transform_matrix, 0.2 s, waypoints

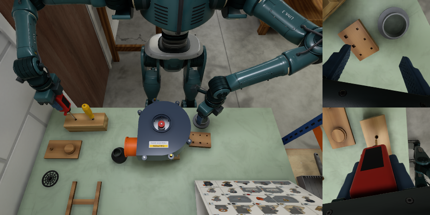R 346 -479 994, 0 -1 -100, -100 -2 0, 42. L 370 131 923, 0 0 -100, -64 77 0, 79. Base. Camera 736 -60 1635, -50 -1 -87, 0 100 -1
right matrix: 0.022 -1.000 -0.001 0.346 -1.000 -0.022 -0.006 -0.479 0.006 0.001 -1.000 0.994; gripper: 0.042
left matrix: -0.767 -0.641 0.000 0.370 -0.641 0.767 0.001 0.131 -0.001 0.000 -1.000 0.923; gripper: 0.079
base: 0.000 0.000 0.000

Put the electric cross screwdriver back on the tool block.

right matrix: 0.022 -1.000 0.000 0.346 -1.000 -0.022 -0.006 -0.480 0.006 0.000 -1.000 0.994; gripper: 0.029
left matrix: -0.766 -0.643 0.003 0.370 -0.643 0.766 -0.001 0.131 -0.002 -0.003 -1.000 0.923
